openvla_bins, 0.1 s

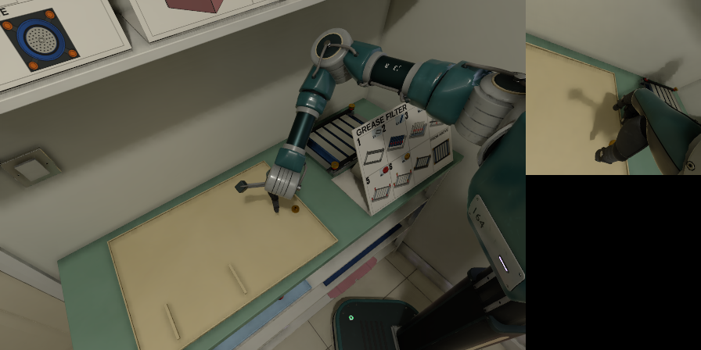R 38 65 876, 8 65 76, -7 -75 65, 55, tips 15 -3 124, 15 91 127, 6 44 74, -10 40 66, -21 39 60. Base. Camera 1649, -7 -65 -76

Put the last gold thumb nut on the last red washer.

137 131 131 127 120 119 116 128 131 123 128 126 124 128 128 128 128 128 128 128 128 128 128 128 128
